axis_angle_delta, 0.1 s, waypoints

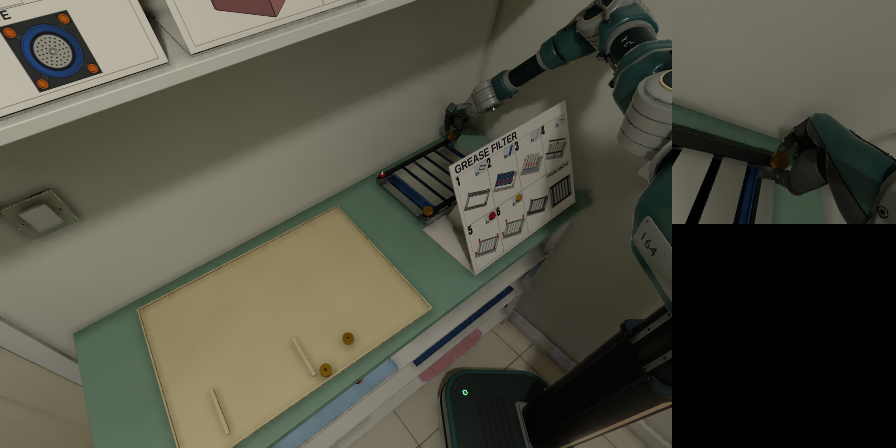R 183 -754 905, 0 -1 -100, 35 -94 1, 9, tips 12 29 124, 18 63 126, 6 43 70, -10 40 63, -21 39 57. Base. Camera 479 275 1649, 8 -65 -76, -100 -5 -7

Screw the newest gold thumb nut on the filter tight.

position: 0.0 0.1 0.1; rotation: 0.68 -0.28 -0.67 0.1; gripper: 0.0; thumb: 0.5 0.5 -0.2; index: -0.2 -0.5 -0.2; middle: 0.0 0.0 -0.1; ring: 0.0 0.0 0.0; little: 0.0 0.0 0.0
base: 0.0 0.0 0.0
